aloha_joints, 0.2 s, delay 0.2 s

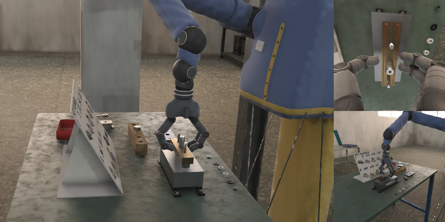R joints 108 -4 -114 99 -62 15 24, 626 231 101, -2 1 -100, -98 20 2, 47, tips 0 -36 159, 15 34 160, -15 34 160. Torso joints 725. Base. Camera 1184 1356 604, -39 -88 -29, -92 39 5
[1.890, -0.066, -1.988, 1.734, -1.079, 0.261, 0.422, 0.31, 0.000, -0.036, 0.159, 0.015, 0.034, 0.160, -0.015, 0.034, 0.160, 0.725, 0.000, 0.000, 0.000]

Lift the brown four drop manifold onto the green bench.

[1.878, -0.068, -1.995, 1.730, -1.074, 0.248, 0.420, 0.31, 0.000, -0.035, 0.159, 0.015, 0.034, 0.160, -0.015, 0.034, 0.160, 0.725, 0.000, 0.000, 0.000]
